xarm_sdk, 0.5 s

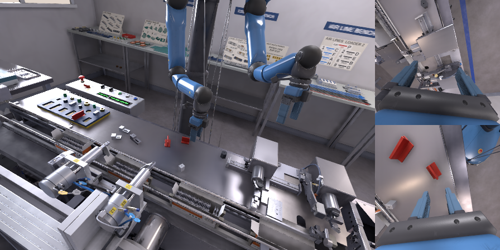R 491 -138 964, 1 -1 -100, -73 68 -2, 40. L 661 161 1185, 21 -2 -98, -38 92 -10, 94. Base. Camera 1152 -386 1523, -78 24 -58, 20 97 12
right.set_servo_cartesian([491.5, -137.6, 964.5, -179.1, 0.1, -133.2])
right.set_gripper_position(362)
left.set_servo_cartesian([660.9, 160.9, 1185.2, -174.3, 10.7, -156.3])
left.set_gripper_position(850)
base.move(0.0, 0.0, 0.0)

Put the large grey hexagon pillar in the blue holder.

right.set_servo_cartesian([560.2, -35.7, 954.5, -180.0, 0.2, -123.2])
left.set_servo_cartesian([661.1, 161.0, 1185.1, -174.2, 10.7, -156.3])
